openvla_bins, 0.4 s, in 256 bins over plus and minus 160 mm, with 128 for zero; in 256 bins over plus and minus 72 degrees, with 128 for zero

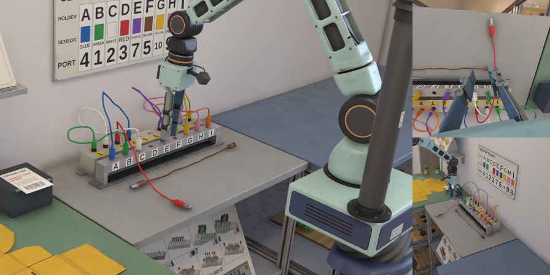R -95 -20 1773, -16 92 36, -40 27 -87, 31. Base. Camera 855, 9 -92 -39

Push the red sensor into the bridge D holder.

137 175 105 111 145 98 99 128 128 128
